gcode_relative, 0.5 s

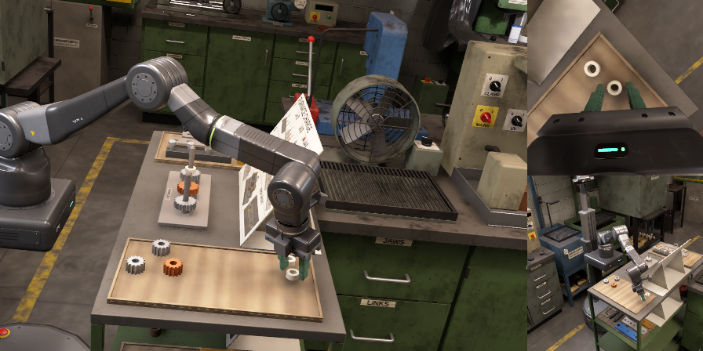R 737 -319 32, 19 23 -96, 77 -64 0, 41. Base. Camera 540 -1416 737, 9 91 -41, 99 -3 13

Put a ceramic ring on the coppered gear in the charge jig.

G91 G1 X-0.1 Y-1.2 Z-7.7
